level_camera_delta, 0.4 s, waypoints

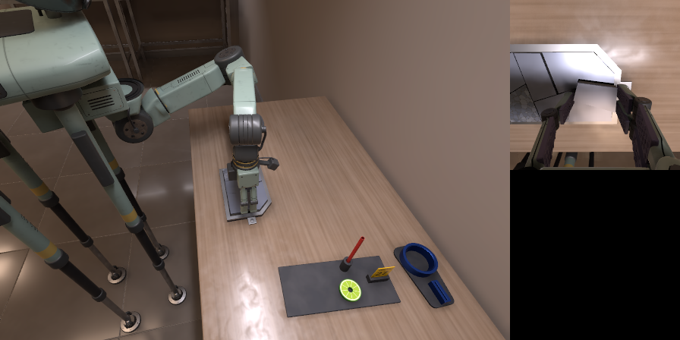R -12 604 464, 0 100 0, 20 0 -98, 63. Base. Camera 650, 2 72 69, 100 -2 0

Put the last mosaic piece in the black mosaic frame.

R500509500500500500497 B500500500
